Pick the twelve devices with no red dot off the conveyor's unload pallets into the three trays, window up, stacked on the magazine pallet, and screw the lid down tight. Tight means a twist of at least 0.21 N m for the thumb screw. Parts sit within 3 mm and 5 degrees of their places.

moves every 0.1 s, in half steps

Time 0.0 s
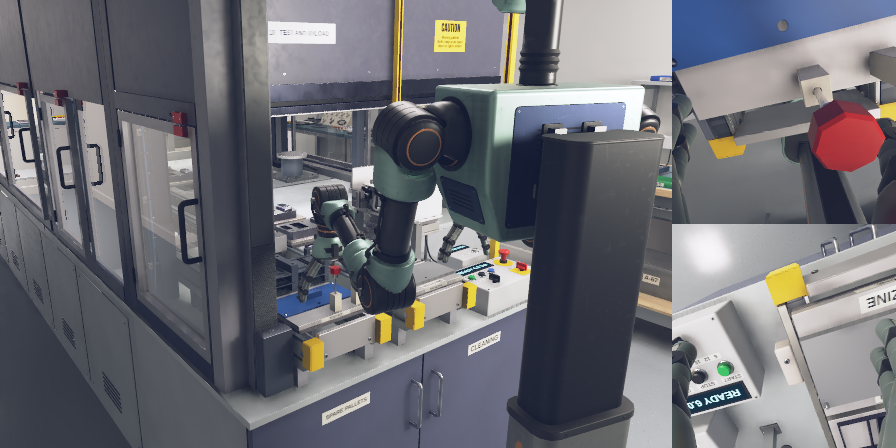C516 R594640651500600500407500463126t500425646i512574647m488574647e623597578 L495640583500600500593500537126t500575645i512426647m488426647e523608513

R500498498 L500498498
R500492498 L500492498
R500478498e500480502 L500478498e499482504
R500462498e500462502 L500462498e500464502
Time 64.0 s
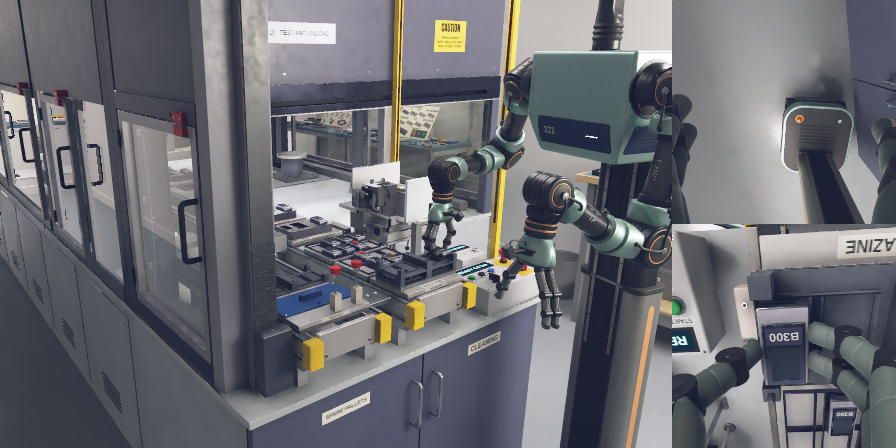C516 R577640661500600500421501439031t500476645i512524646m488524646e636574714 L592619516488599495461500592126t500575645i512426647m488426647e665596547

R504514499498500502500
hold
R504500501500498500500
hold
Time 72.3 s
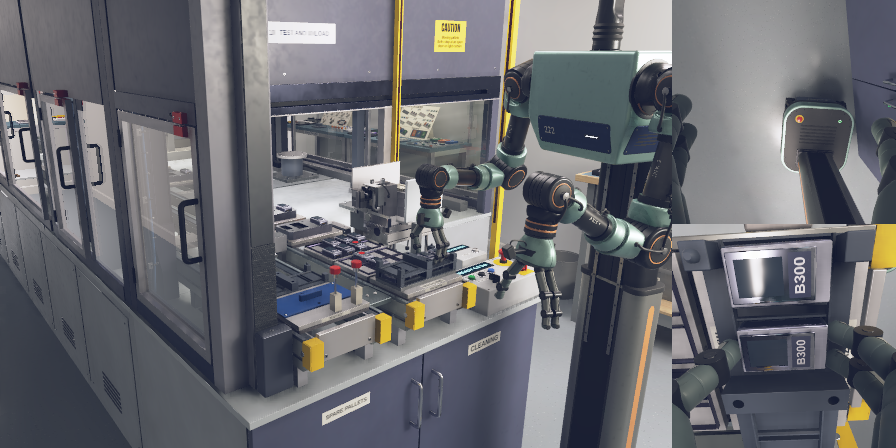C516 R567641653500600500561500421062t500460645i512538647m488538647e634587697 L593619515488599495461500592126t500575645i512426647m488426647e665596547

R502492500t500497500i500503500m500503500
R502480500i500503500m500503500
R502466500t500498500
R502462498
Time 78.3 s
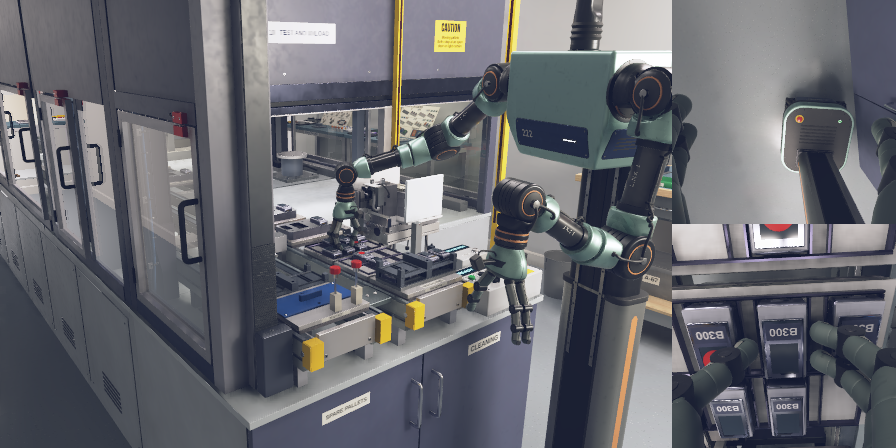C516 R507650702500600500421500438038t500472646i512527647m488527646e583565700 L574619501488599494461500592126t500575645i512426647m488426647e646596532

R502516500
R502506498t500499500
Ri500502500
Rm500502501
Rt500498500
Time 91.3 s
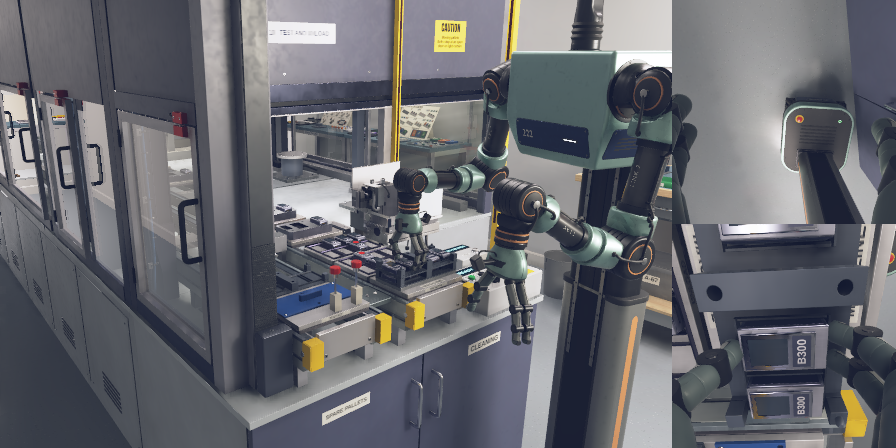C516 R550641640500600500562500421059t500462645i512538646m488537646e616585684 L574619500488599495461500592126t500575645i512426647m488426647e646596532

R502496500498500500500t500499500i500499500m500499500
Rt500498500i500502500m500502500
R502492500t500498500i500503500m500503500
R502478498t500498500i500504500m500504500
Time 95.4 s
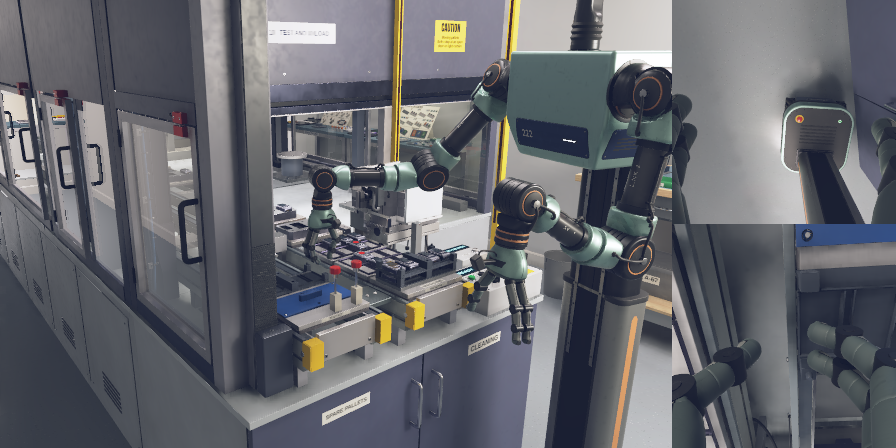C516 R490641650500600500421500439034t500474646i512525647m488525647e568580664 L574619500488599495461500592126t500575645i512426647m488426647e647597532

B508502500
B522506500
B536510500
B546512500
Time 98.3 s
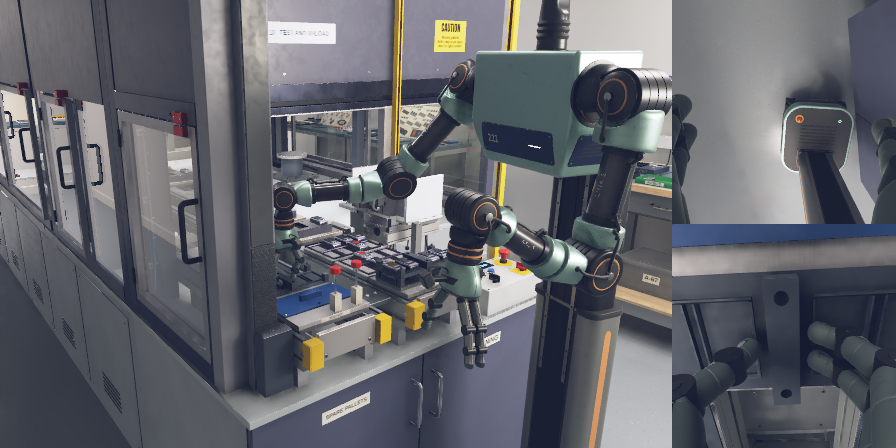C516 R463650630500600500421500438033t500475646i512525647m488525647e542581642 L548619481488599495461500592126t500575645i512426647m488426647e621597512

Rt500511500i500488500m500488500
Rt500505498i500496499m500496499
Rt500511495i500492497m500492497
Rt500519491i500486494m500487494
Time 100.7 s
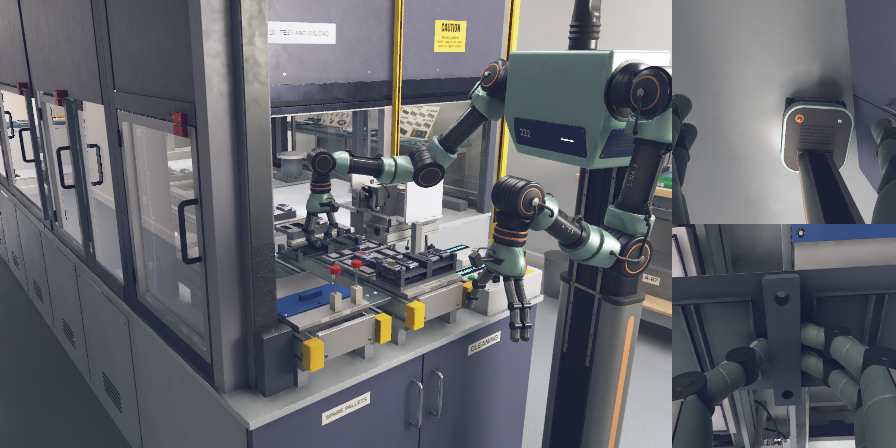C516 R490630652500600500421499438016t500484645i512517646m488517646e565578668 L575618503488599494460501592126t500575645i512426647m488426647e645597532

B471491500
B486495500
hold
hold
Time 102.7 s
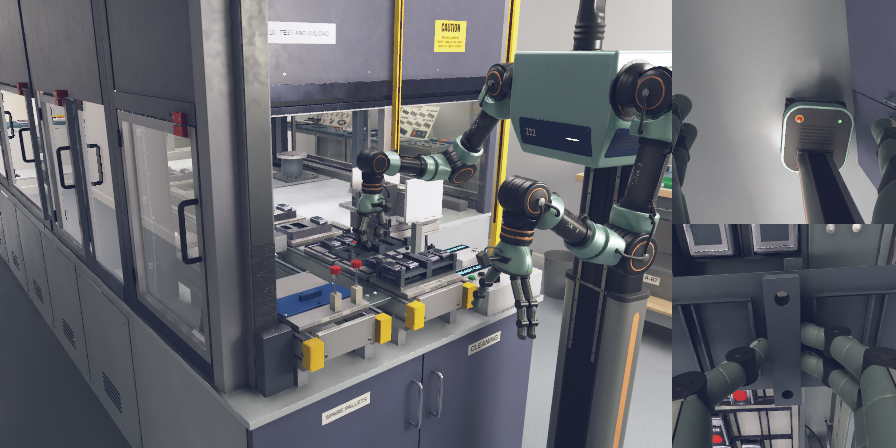C516 R527630651499600500421499438016t500484645i512517646m488517646e594581691 L578619505488599495460500592126t500575645i512426647m488426647e650596537

R605498487
R605498487498502500500
R603498489
R599498490
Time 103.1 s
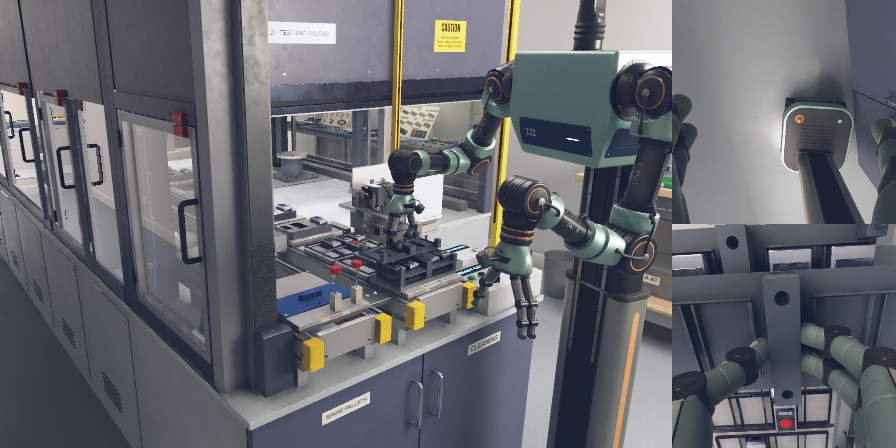C516 R549630648499600499421499439016t500484645i512517646m488517646e607576701 L578619505488599494460500592126t500575645i512426647m488426647e650596537

R578500491
R555502492
R528502494
R511502498t500518492i500483493m500484494
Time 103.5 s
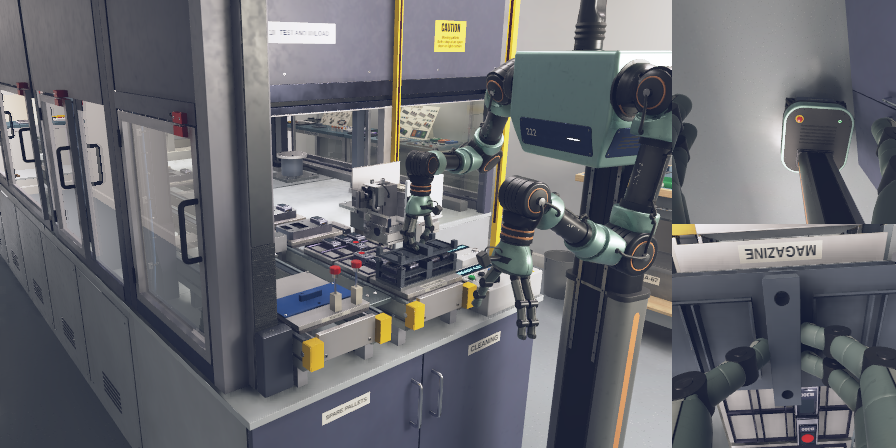C516 R559631647499600499421499439016t500484645i512517646m488517646e616575703 L578619505488599494460500592126t500575645i512426647m488426647e650596537

hold
hold
hold
hold
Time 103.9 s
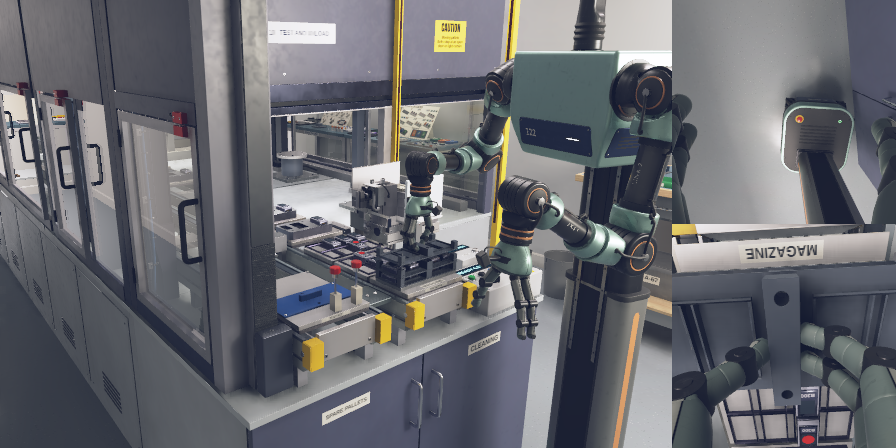C516 R559631647499600499421499439016t500484645i512517646m488517646e616575703 L578619505488599494460500592126t500575645i512426647m488426647e650596537

hold
hold
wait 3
R502504498
R502510498
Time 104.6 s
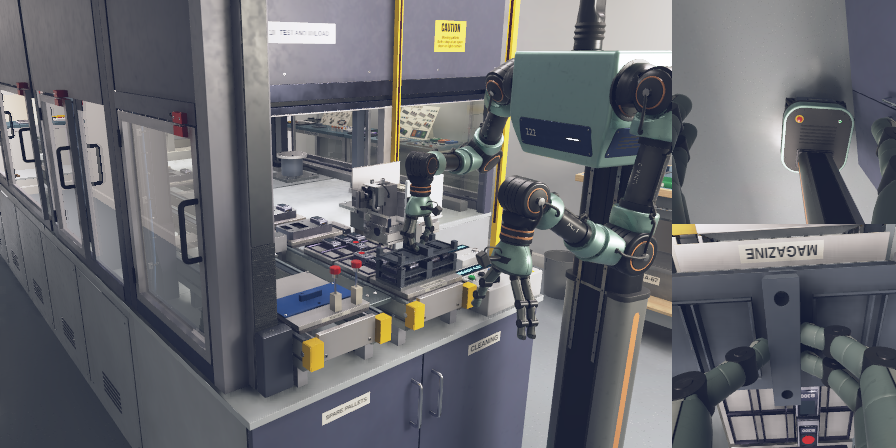C516 R559632647500600499421499439016t500484645i512517646m488517646e616575703 L578619505488599494460500592126t500575645i512426647m488426647e650596537

R502514498502500502500
R502514498
R504508499
hold
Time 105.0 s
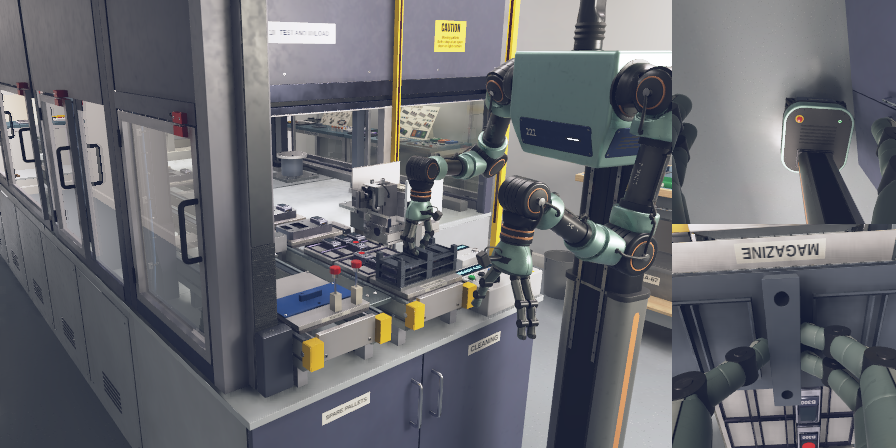C516 R559635647499600499421499439016t500484645i512517646m488517646e619578700 L578619505488599494460500592126t500575645i512426647m488426647e650596537

R502500500
hold
Rt500514495i500488496m500488496
Rt500505499i500496499m500496499
R502498500t500499500i500501500m500501500
Rt500498500i500502500m500502500
R502498500t500497500i500503500m500503500
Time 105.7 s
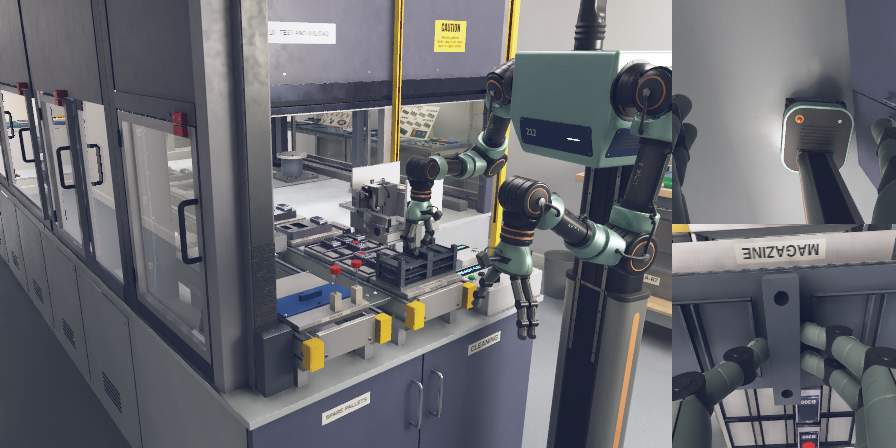C516 R559634647499600500421499439020t500482645i512519646m488519646e619578700 L578619505488599495460500592126t500575645i512426647m488426647e650596537

R502496500t500496500i500504500m500504500
R502492500t500494500i500505500m500505500
R502480500
R502468500t500496500i500503500m500503500
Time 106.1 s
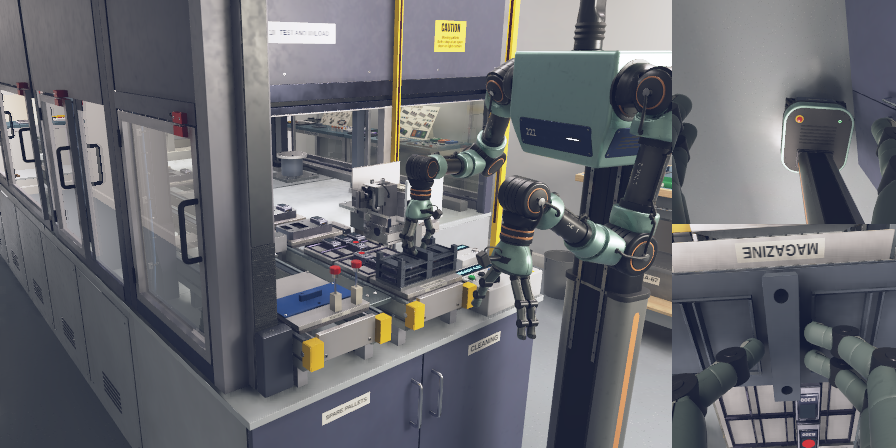C516 R559633647499600500421499439030t500476645i512523646m488523646e618577702 L578619505488599494460500592126t500575645i512426647m488426647e650596537

R502464498
R502470498
R502482500
hold
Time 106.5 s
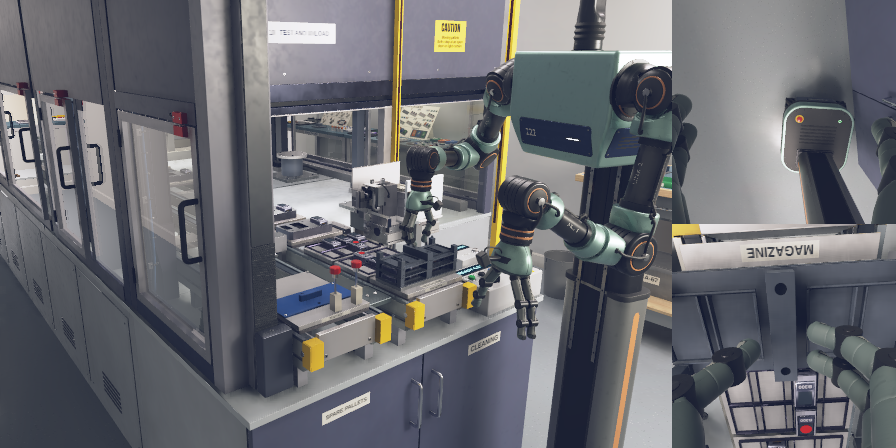C516 R558627647498600500421499439034t500474645i512525646m488525646e613572706 L578619505488599494460500592126t500575645i512426647m488426647e650596537

hold
R504498499
B501500500
B508504500
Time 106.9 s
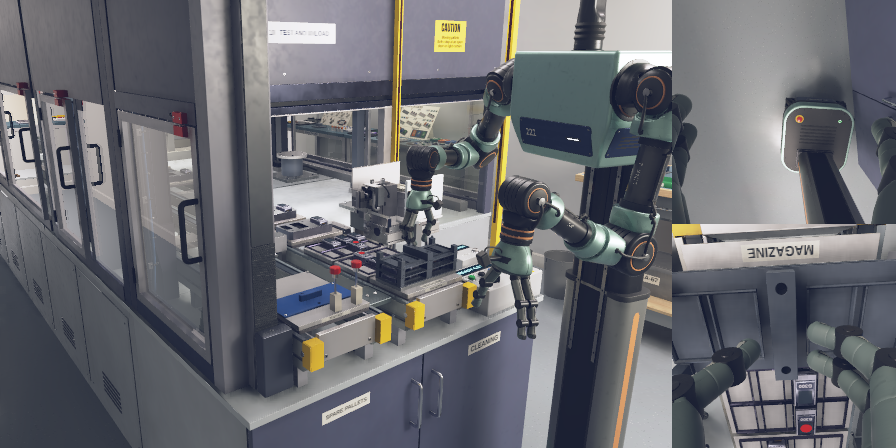C516 R559627647499600499421499439034t500474645i512525646m488525646e613572706 L578619505488599494460500592126t500575645i512426647m488426647e650596537

B518509500
B525512500
B520510500
hold
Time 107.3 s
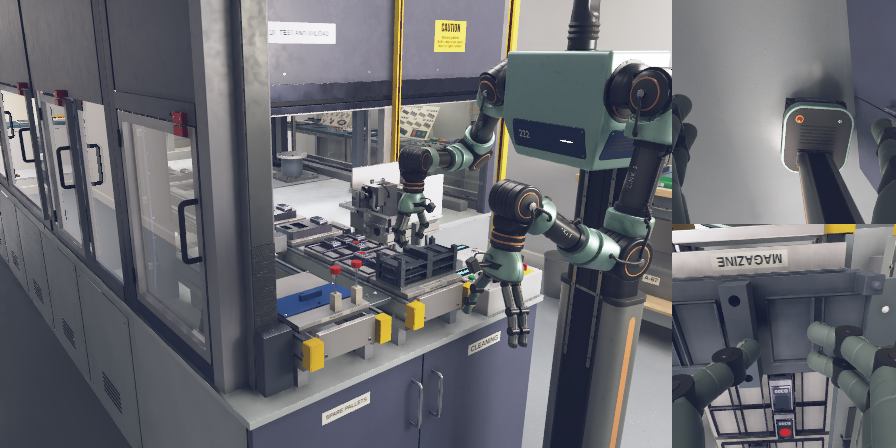C516 R551627639499600500421499439034t500474645i512525646m488525646e607572699 L570620497489599495460500592126t500575645i512426647m488426647e644596530

hold
hold
hold
hold
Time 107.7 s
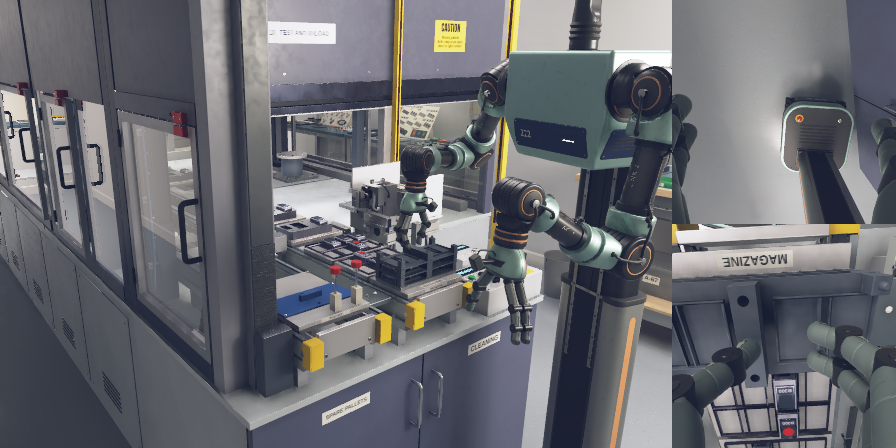C516 R554627641498600499421498439034t500474645i512525646m488525646e607571699 L573619500488599494460501592126t500575645i512426647m488426647e645597530

hold
hold
hold
hold
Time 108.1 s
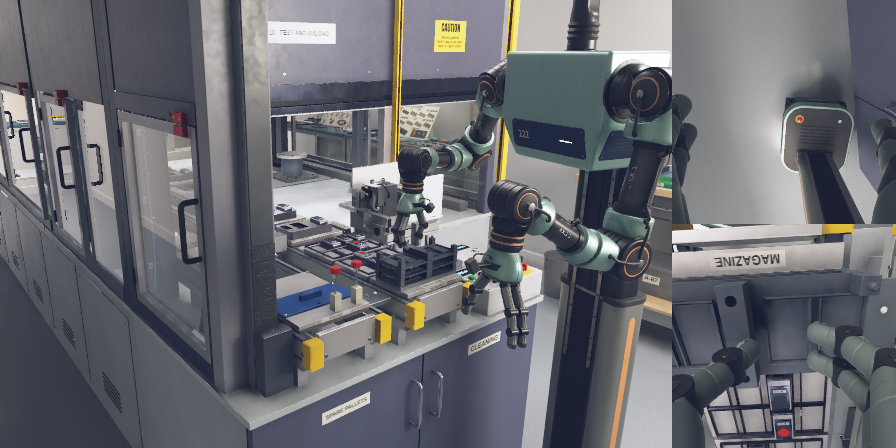C516 R552627639499600500421499439034t500474645i512525646m488525646e607572699 L571620498488599495460500592126t500575645i512426647m488426647e644596530

hold
R481500512t500498500i500502500m500502500 L505496503
R449502519
R418504527
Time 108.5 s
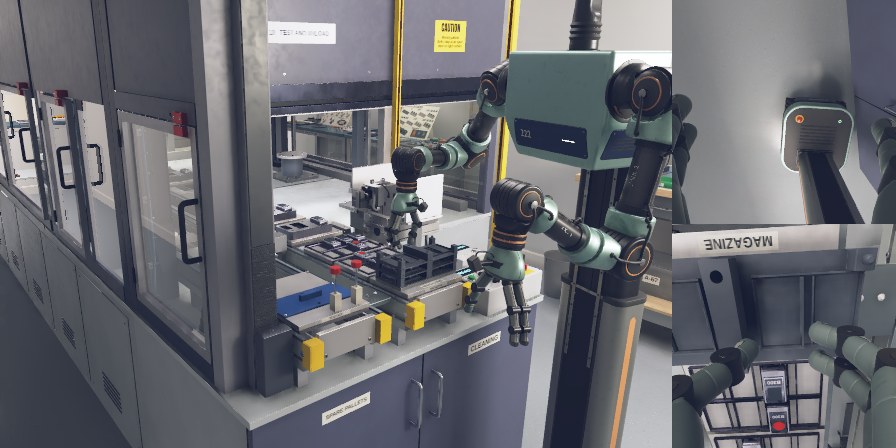C516 R546627643499600499421499439037t500472645i512526646m488526646e603571700 L572619498488599494460500592126t500575645i512426647m488426647e644596530

R402506533
R397504538
R401504539
R402504543
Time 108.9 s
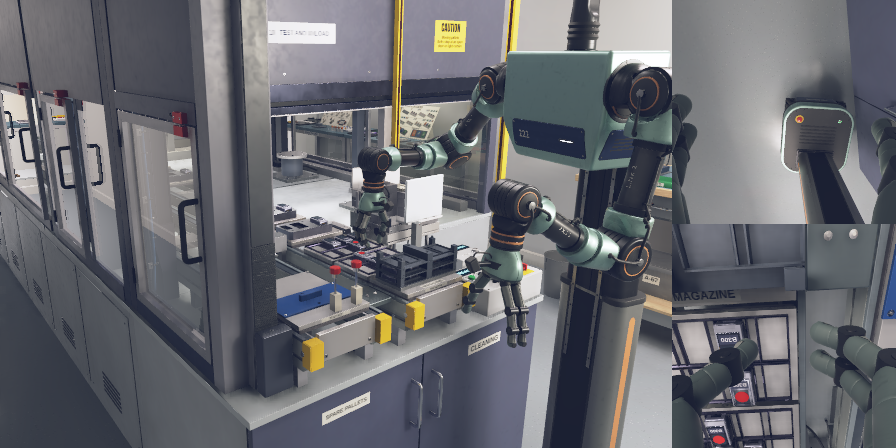C516 R523629651499600499421499439038t500472645i512527646m488527646e591571697 L571619498488599494460500592126t500575645i512426647m488426647e644596530

R405506546
R411508560502500500500
R426512571
R447516589
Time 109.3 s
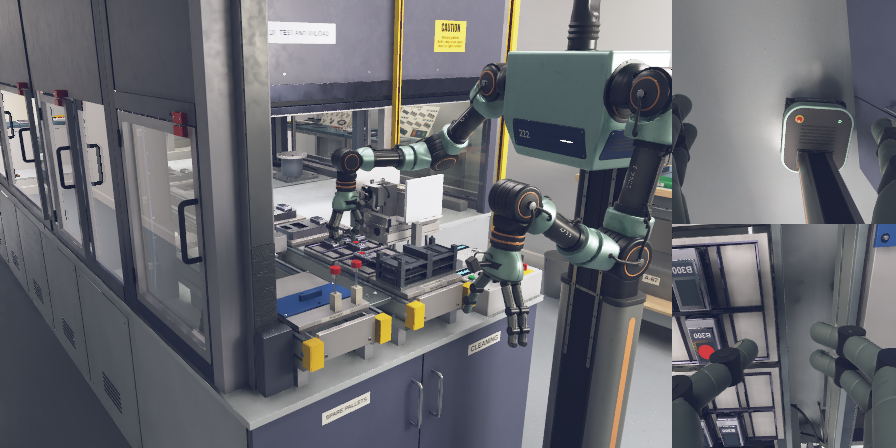C516 R505632664500600500421500439038t500472645i512527646m488527646e581571692 L571619498488599495460500592126t500575645i512426647m488426647e644596530

R467518601
R490518608
R506518610
R513516607
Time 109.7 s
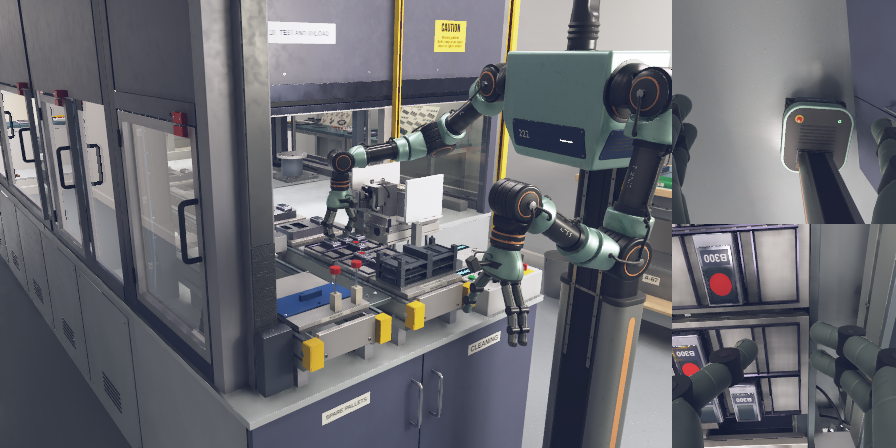C516 R503636687500600500421500439038t500472645i512527646m488527646e580562700 L572619499488599494460500592126t500575645i512426647m488426647e644596530

R515518608500500500500
R513518607
R513518605
R513516604
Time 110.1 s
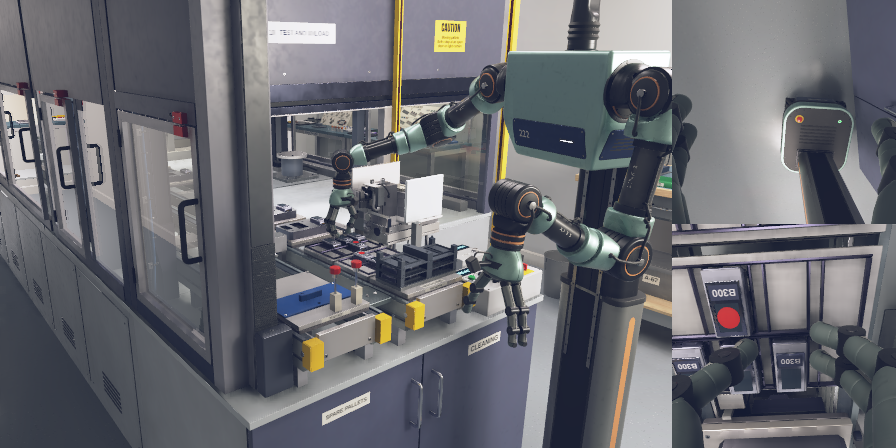C516 R505640710500600499421500439038t500472645i512527646m488527646e580556705 L571619498488599495460500592126t500575645i512426647m488426647e644596530

R516518602
R511522576
R508528545
R505518515
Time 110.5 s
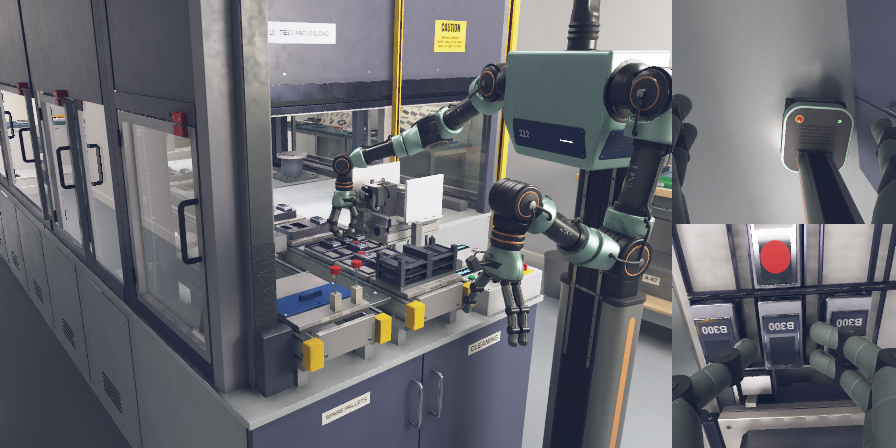C516 R507646725500600499421499439038t500472645i512527646m488527646e577557702 L572619498488599494460500592126t500575645i512426647m488426647e644596530

hold
R502498498
hold
hold
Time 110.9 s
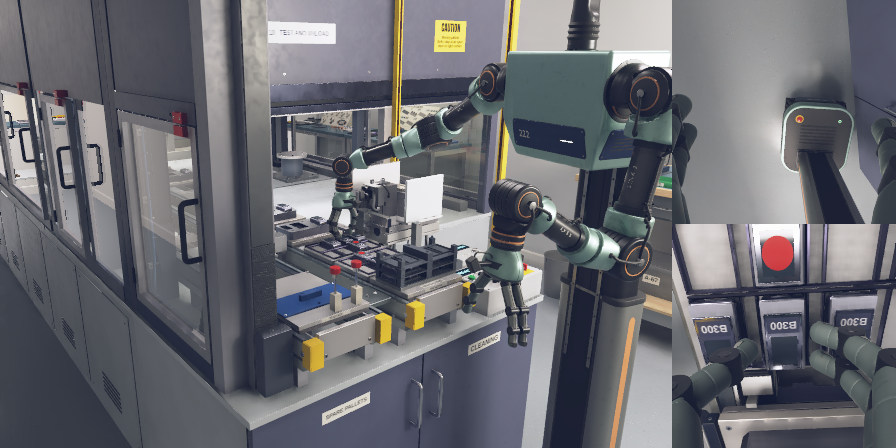C516 R507646725500600500421500439038t500472645i512527646m488527646e577558701 L572619498488599494460500592126t500575645i512426647m488426647e644596530

R502516498502500500500
R503532497
R503526497
hold
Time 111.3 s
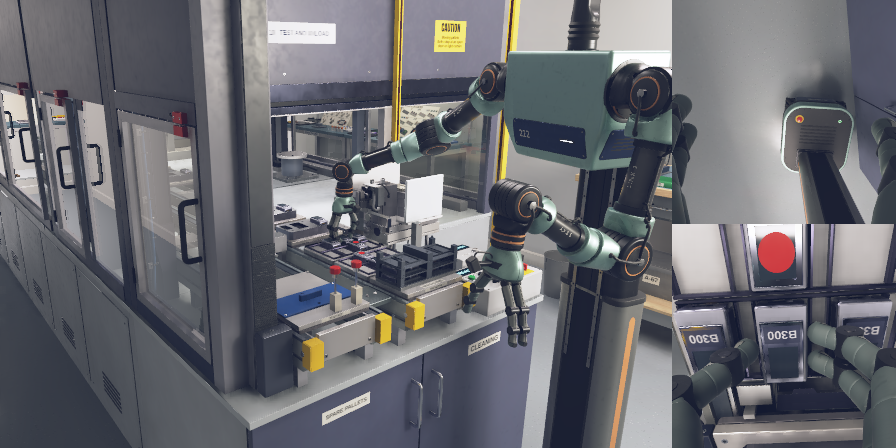C516 R507651725500600500421500439035t500473645i512525646m488525646e575561698 L572619498488599495460500592126t500575645i512426647m488426647e644596530

R504502499i500502501m500502501
Ri500503501
Rm500503501
Rt500503501i500497501m500497501
Rt500504500i500496500m500496500
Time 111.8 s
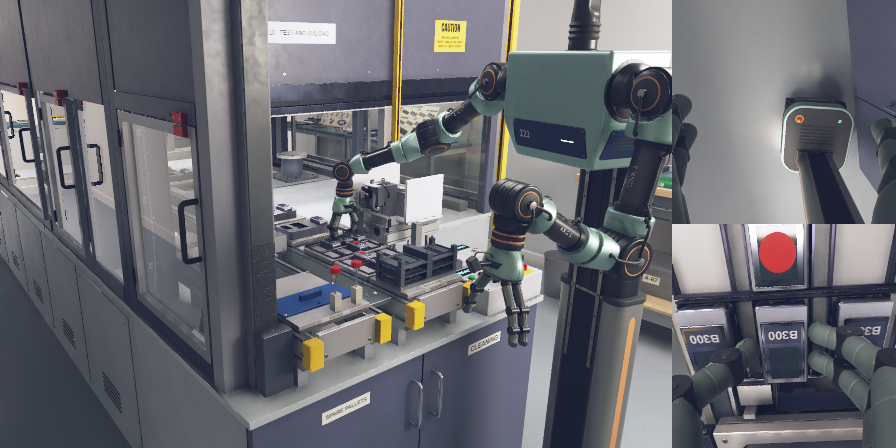C516 R507651725499600500421500439035t500474645i512525647m488525647e575561698 L572619498488599494460500592126t500575645i512426647m488426647e644596530

R503504497t500501500i500501500m500499500
Rt500505498i500497499m500496499
Rt500512496i500492498m500492498
Rt500517494i500489496m500489496
R502498498i500489497
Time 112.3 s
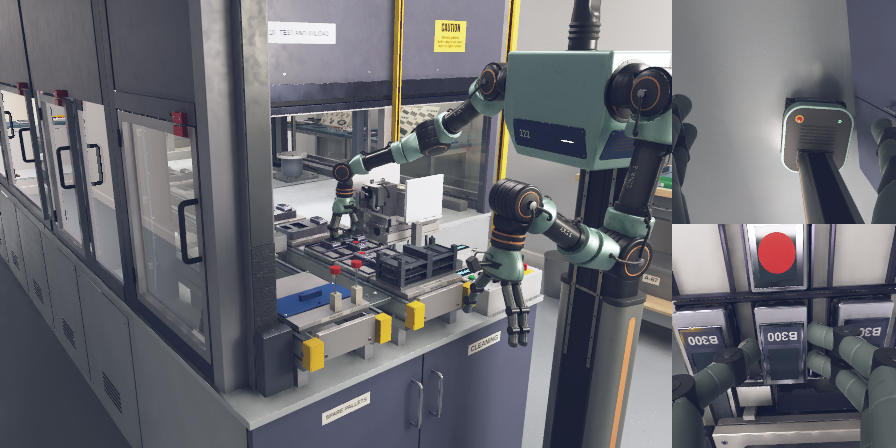C516 R507651725499600500421500439031t500475645i512523646m488523646e575561698 L572619498488599494460500592126t500575645i512426647m488426647e644596530

R502474498t500516495i500488497m500488497
R502448490
R499442459m500488497
R498452420
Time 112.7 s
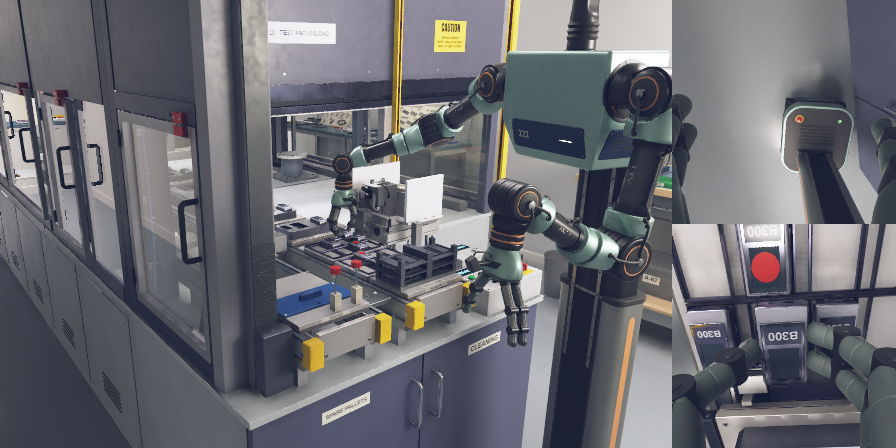C516 R506643719500600501421500439031t500476645i512523646m488523646e579556704 L571619499488599494460501592126t500575645i512426647m488426647e644596530

R496462392
R493468386
R490472383
R489472385
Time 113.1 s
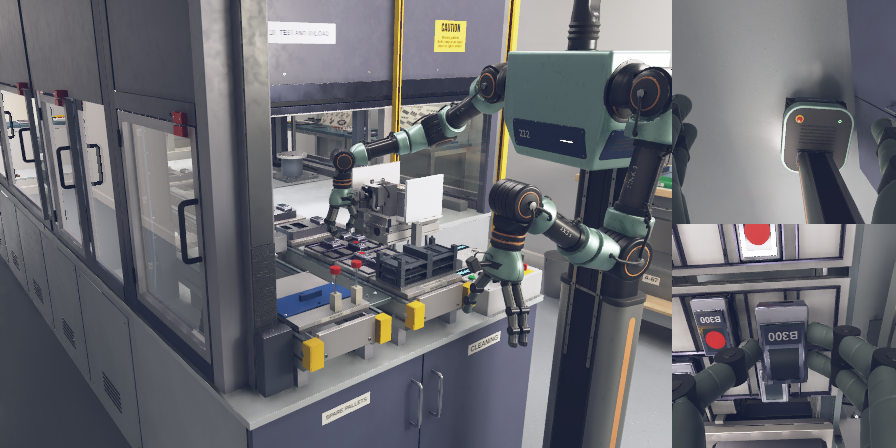C516 R504636695500600501421500439031t500476645i512523646m488523646e581556704 L572619498488599494460500592126t500575645i512426647m488426647e644596530

R493474388
R497474388
R505474386
R517474387
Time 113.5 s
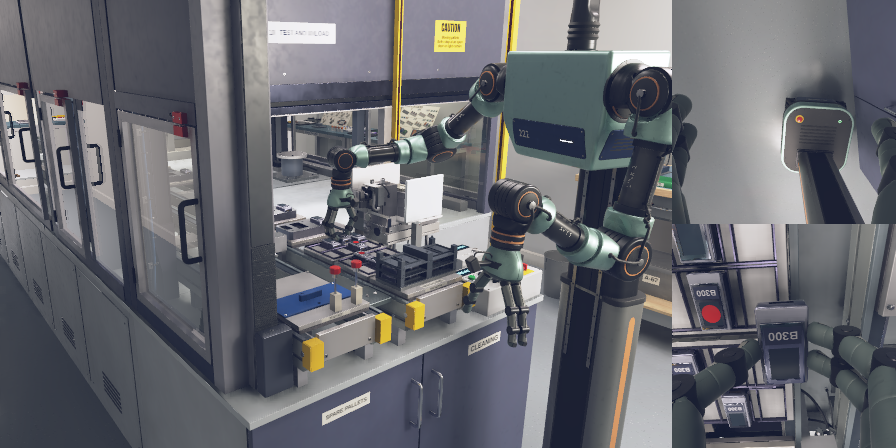C516 R504632671500600501421500439031t500476645i512523646m488523646e579566697 L571619498488599494460501592126t500575645i512426647m488426647e644596530

R537478391
R554480399
R570482409
R582484418
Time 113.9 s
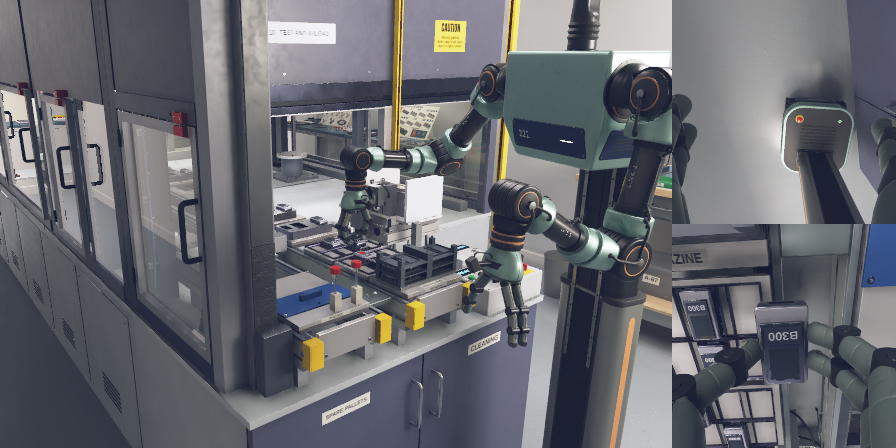C516 R515628651499600501421500439031t500476645i512523646m488523646e584575690 L571619498488599494460500592126t500575645i512426647m488426647e644596530

R591488426
R596490429
R595492433
R588498436
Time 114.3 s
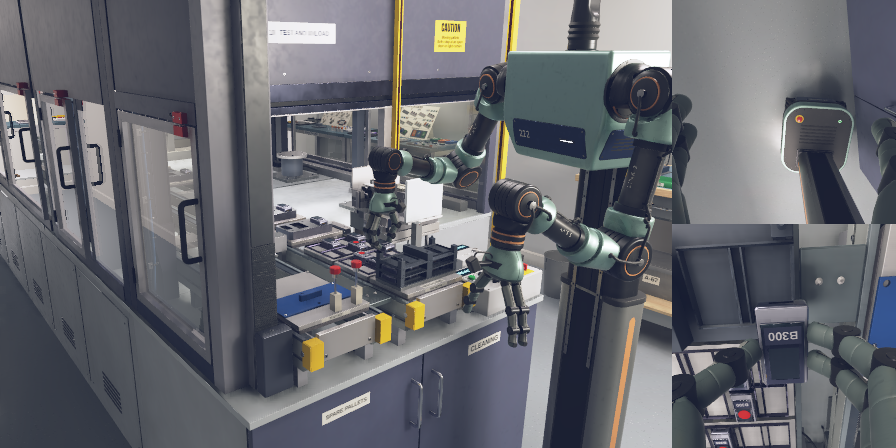C516 R535626636499600501421500439031t500476645i512523646m488523646e595583684 L572619498488599494460500592126t500575645i512426647m488426647e644596530

R559518456
R527536480
R509530496500498498500
R502514502
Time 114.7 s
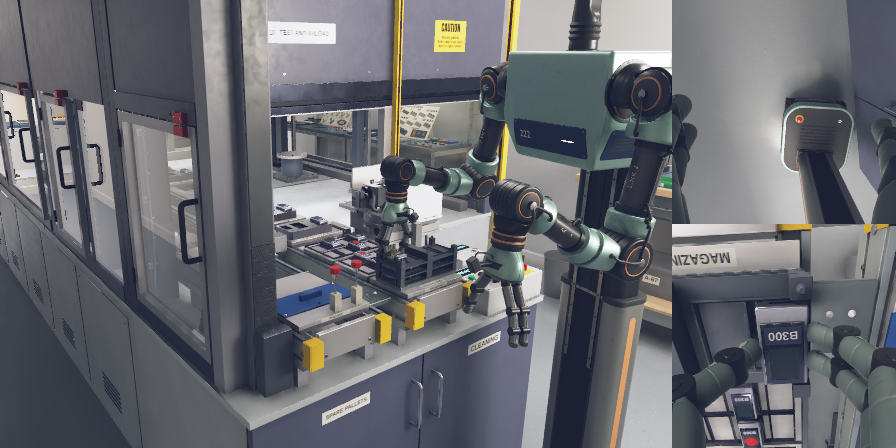C516 R540632632500600501421501438031t500476645i512523646m488523646e605589675 L572619498488599495460500592126t500575645i512426647m488426647e644596530

R500502502
hold
hold
hold
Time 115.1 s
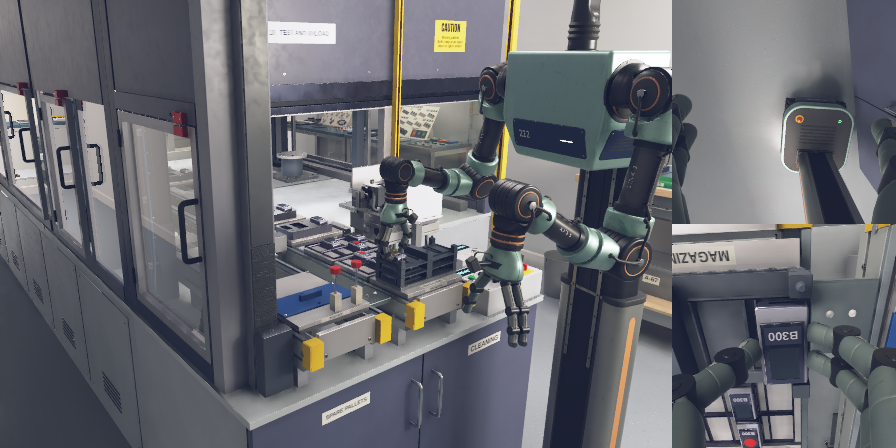C516 R540632632500600501421501438031t500476645i512523646m488523646e605590674 L572619498488599494460500592126t500575645i512426647m488426647e644596530

R502510500500502502500
R502520502
R502516502
R502504500498500500500
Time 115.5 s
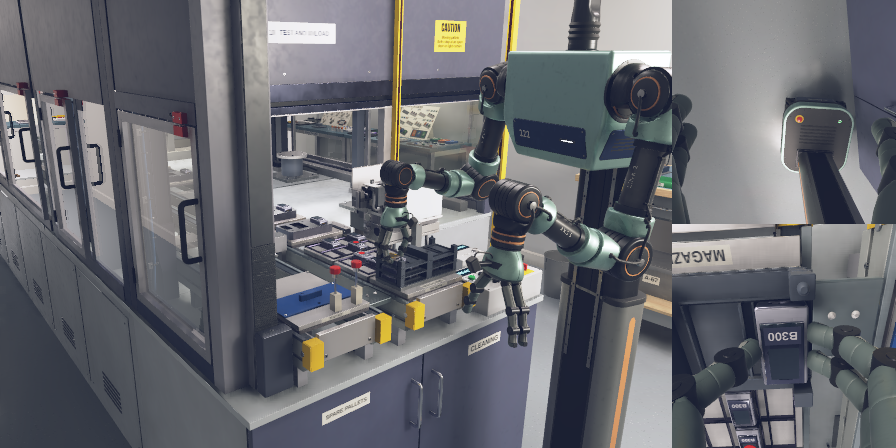C516 R540635632500600500421500439031t500476645i512523646m488523646e606590674 L572619498488599495460500592126t500575645i512426647m488426647e644596530

hold
R502500500
Rt500512496i500491497m500491497
Rt500504499i500497499m500497499
R502498500t500499500i500501500m500501500
R502496500t500498500i500502500m500502500
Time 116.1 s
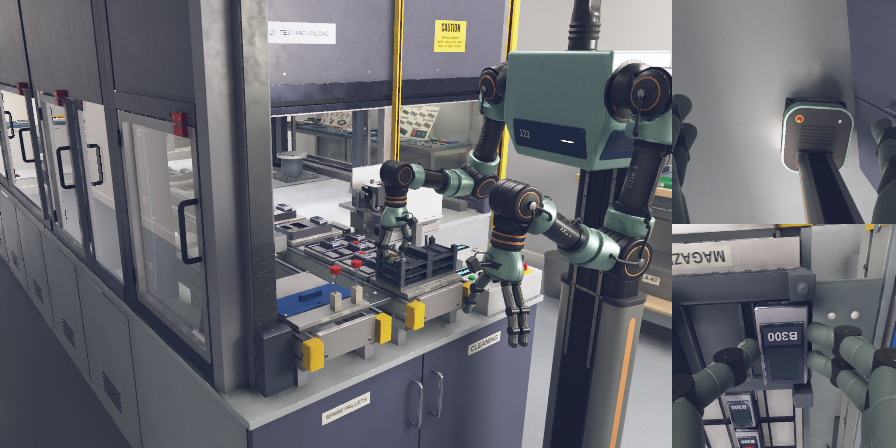C516 R540635632500600500421500439033t500474645i512524646m488524646e606589675 L572619498488599495460500592126t500575645i512426647m488426647e644596530

R502494500i500502500m500502500
R502480498t500499500
R502466498
R502460500i500501500m500501500
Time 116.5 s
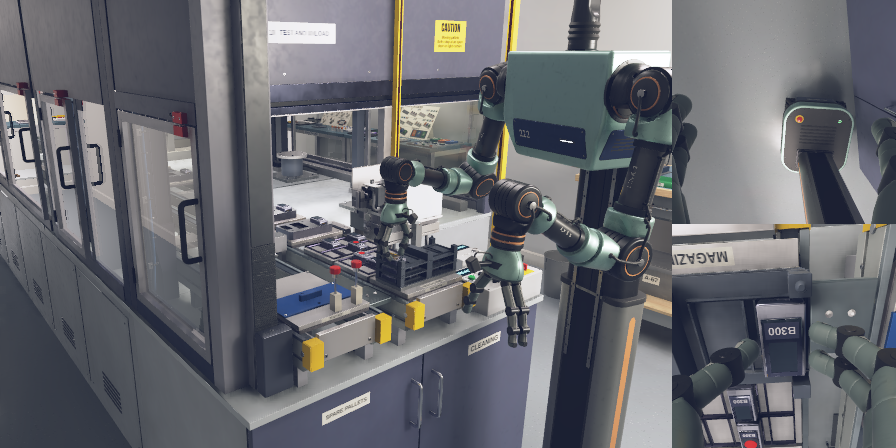C516 R540631632500600500421500439036t500473645i512526646m488526646e605589676 L572619498488599494460500592126t500575645i512426647m488426647e644596530

R502466500
R502480500t500499500
hold
hold
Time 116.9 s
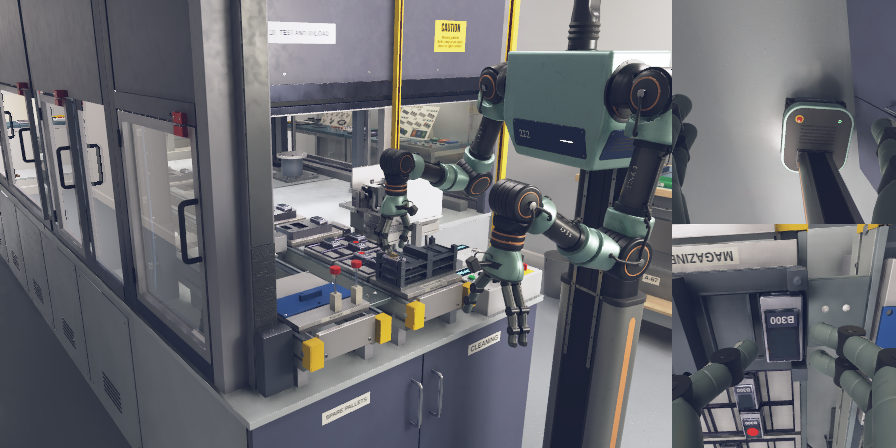C516 R540627632500600500421500439037t500472645i512527646m488527646e602588678 L572619498488599494460500592126t500575645i512426647m488426647e644596530

hold
B496499500
B485495500
B469490500
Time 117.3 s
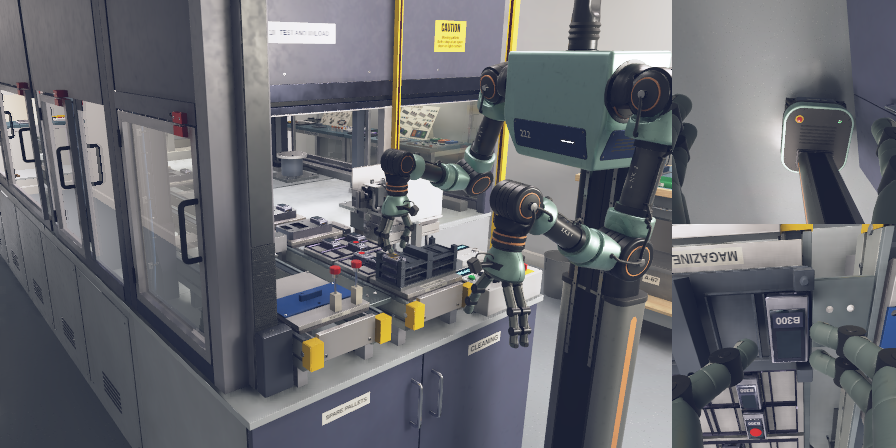C516 R542627634500600500421500439038t500472645i512527646m488527646e604588680 L573620500489599495460500592126t500575645i512426647m488426647e646596531

B457487500
B452485499
B454486499
B464489499
